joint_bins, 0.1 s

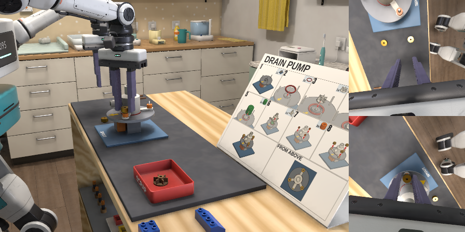R joints 126 15 -126 80 -50 76 162, 512 -103 118, 0 0 -100, -91 41 0, 31. L joints 121 32 -106 103 -64 87 -3, 426 126 137, 0 0 -100, -93 -36 0, 34. Torso joints 304. Camera 613 -1081 416, 4 95 -32, 100 -4 0

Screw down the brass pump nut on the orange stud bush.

127 128 129 128 127 129 121 63 128 128 128 128 128 128 128 68 128
